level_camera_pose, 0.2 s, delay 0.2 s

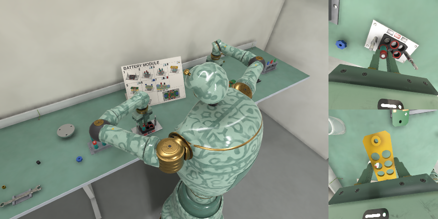R 368 818 1210, 0 100 0, 67 0 -74, 58. L -108 890 760, 0 100 0, 73 0 68, 20. Base. Camera 966, 1 71 71, 100 -2 0
R592705553500600500567500426058 L473722440500600500573500568020 B500500500

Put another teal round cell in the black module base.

R592705553500600500567500426047 L473721440500600500573500568035
